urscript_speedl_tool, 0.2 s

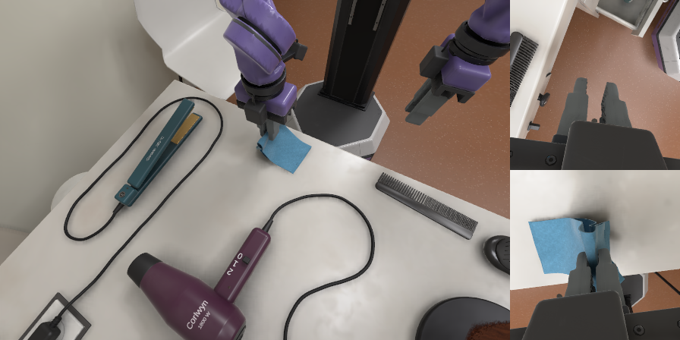R -19 419 298, 0 100 0, -87 0 50, 9. L 258 399 303, -20 98 -8, 28 13 95, 18. Camera 1241, -10 89 44, 99 12 0

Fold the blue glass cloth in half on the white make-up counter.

speedl(in_tool([-0.016, -0.037, -0.135, 0.01, 0.00, -0.48]), a=5) # right
rq_move(233) # right
speedl(in_tool([0.000, 0.000, 0.000, 0.00, 0.00, 0.00]), a=5) # left
rq_move(206) # left
